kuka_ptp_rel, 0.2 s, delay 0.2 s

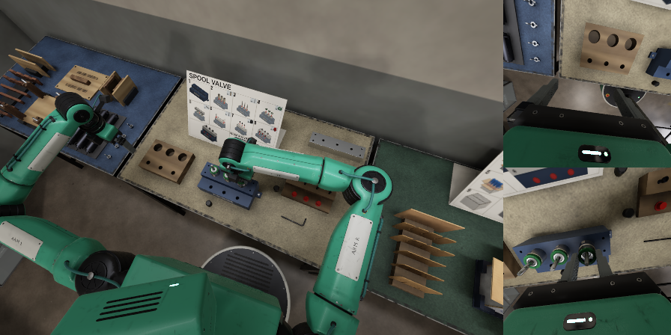R joints 91 10 -91 103 -89 89 -81, 469 72 131, 0 0 -100, -9 -100 0, 33. L joints 91 89 -74 113 97 -105 19, 434 519 231, 0 0 -100, -10 -100 0, 110. Torso joints 595. Base. Camera 209 -113 942, 36 18 -92, 31 -95 -7

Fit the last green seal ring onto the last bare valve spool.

R: PTP_REL {A1 -0.34, A2 0.00, A3 -0.32, A4 -0.01, A5 -0.41, A6 -0.29, A7 0.00}
R: GRIP(0.0)
